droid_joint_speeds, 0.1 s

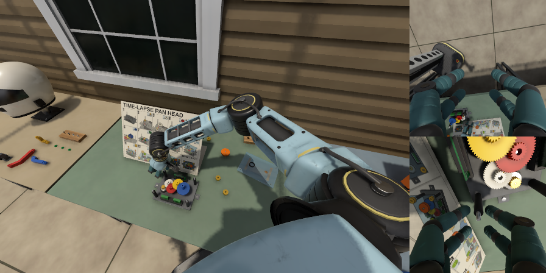R joints 81 19 -112 81 -105 54 131, 520 -36 66, 20 12 -97, -49 87 0, 21, tips 19 -18 131, 19 19 131, -19 18 131, -19 -18 131. L joints 96 120 -68 126 -75 114 44, 236 473 371, 0 0 -100, 82 57 0, 40, tips 19 28 131, 19 -28 131, -19 -28 131, -19 27 131. Torso joints 796. Base. Head -30 48. Camera 121 -37 675, 58 -34 -74, -50 -87 0

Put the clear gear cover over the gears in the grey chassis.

[0.11, 0.08, 0.05, 0.14, 0.05, 0.10, 0.01, 0.81, 0.000, 0.000, 0.000, 0.000, 0.000, 0.000, 0.000, 0.000, 0.000, 0.000, 0.000, 0.000, 0.00, 0.00, 0.00, 0.00, 0.00, 0.00, 0.00, 0.64, 0.000, 0.000, 0.000, 0.000, 0.000, 0.000, 0.000, 0.000, 0.000, 0.000, 0.000, 0.000, 0.000, 0.000, 0.000, 0.00, 0.00, 0.00]
